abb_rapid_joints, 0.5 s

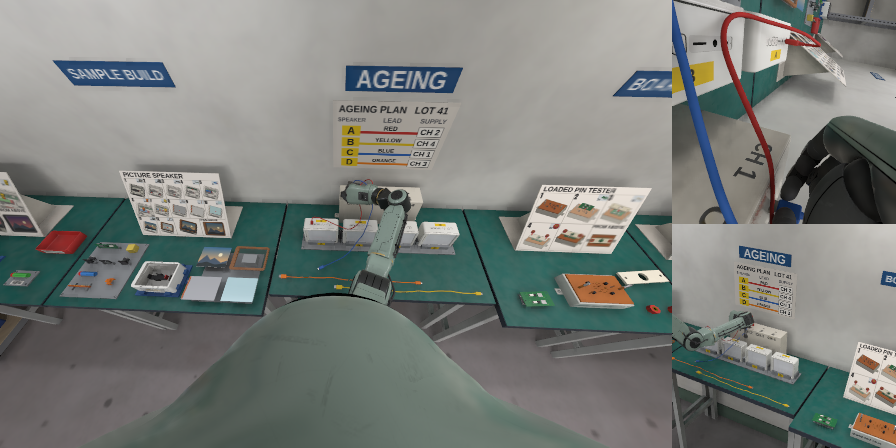R joints 23 30 66 65 -73 -148, 793 -89 964, 88 8 -46, -9 100 0, 1, tips 21 42 129, 24 71 131, 8 54 76, -14 52 67. Torso joints 706. Base. Camera 101 0 1676, 58 -1 -81, -2 -100 0
MoveAbsJ [23.4,29.9,66.2,65.2,-72.8,-148.5], vmax, fine, tool0;
g_MoveTo 1.3;
Set_thumb [21.2,42.4,128.9];
Set_index [24.2,71.3,131.0];
Set_middle [8.1,54.3,75.9];
Set_ring [-13.6,51.6,67.4];
Set_torso [705.9];
Set_base [0.0,0.0,0.0];

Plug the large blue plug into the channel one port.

MoveAbsJ [23.9,31.9,62.7,66.4,-75.4,-151.4], vmax, fine, tool0;
g_MoveTo 0.6;
Set_thumb [23.5,51.7,124.9];
Set_index [26.5,61.5,126.4];
Set_middle [8.1,54.3,75.8];
Set_ring [-13.5,51.6,67.3];
